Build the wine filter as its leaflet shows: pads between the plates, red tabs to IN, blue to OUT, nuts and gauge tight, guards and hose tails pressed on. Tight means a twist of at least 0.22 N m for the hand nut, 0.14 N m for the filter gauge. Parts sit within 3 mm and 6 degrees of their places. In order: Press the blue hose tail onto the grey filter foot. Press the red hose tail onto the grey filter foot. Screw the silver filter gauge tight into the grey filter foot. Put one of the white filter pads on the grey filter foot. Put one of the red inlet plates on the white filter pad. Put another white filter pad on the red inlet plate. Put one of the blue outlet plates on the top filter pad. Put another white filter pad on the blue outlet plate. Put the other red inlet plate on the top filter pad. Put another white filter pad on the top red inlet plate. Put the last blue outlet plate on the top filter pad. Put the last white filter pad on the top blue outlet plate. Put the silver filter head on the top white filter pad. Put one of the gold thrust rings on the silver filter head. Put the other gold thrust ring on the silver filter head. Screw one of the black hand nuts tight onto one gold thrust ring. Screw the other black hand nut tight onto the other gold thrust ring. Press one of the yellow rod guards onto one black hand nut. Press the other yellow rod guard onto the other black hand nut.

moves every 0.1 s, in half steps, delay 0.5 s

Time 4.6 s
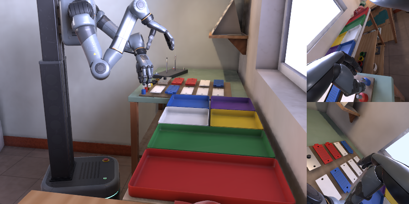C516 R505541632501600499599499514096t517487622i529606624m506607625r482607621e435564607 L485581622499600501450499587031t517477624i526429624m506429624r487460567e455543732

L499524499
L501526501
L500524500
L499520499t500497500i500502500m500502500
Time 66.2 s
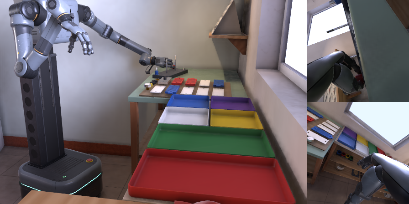C516 R415541594501600498589499454096t517487622i529606623m506607625r482607621e344564614 L533591786593527523469527591006t515471624i524442625m506455563r486457556e412529802

L501498499t506487497i499512495e506490503
L501496499t505489498i499510496e508488503
L500494500t504490498i499508497e506490503
L500492500t502492498i499506498e503490503
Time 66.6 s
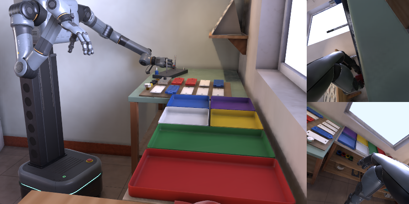C516 R415541594500600498589499454096t517487622i529606623m506607625r482607621e344564614 L533590786593527523469527591006t515471624i524442625m506455563r486457556e412529802

Lt501493498i499504498m500500502r500501502
Lm500501503
Lr500501502
Lt501493499m500500502r500501502
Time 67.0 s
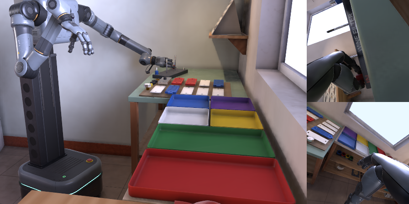C516 R415541594500600498589499454096t517487622i529606623m506607625r482607621e344564614 L533590786593528523469526591008t517472624i525441625m506455563r486457556e413527803

hold
L501494499
L501492499
L501490499e506488503
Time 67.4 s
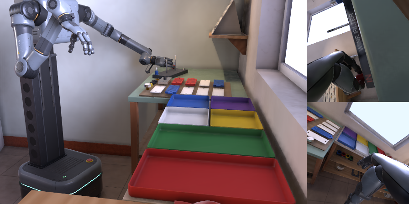C516 R415541595500600498589499454096t517487622i529606623m506607625r482607621e344564614 L533590787593528523469526591008t517472624i525441624m506456566r487458558e413526803

L500490497t500493499i500505499m500501501r500500501e508486503
hold
Lm500500501
hold
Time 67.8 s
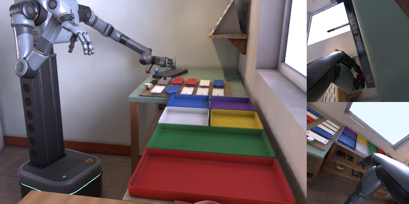C516 R415541595500600498589499454096t517487622i529606623m506607625r482607621e344564614 L533590786593528523469526591008t518473624i525441624m506456567r487459560e413526803

hold
L500494500t499494499i500503499
L500492500t500498500i500501500
L500492500t500501500i500499500
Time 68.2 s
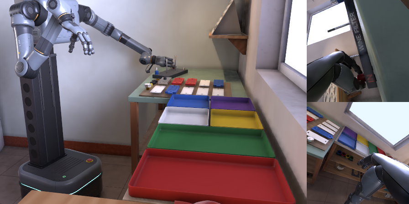C516 R415541595500600498589499454096t517487622i529606623m506607625r482607621e344564614 L533589786593528523469527591009t519474625i525441625m506456568r487459561e414524804

L497494500t500501500i500499500
L496488498t500501500i500498500e503480506
L496476498t500502500i500497500
L490464501t500504499i501493500m500500501r500500501
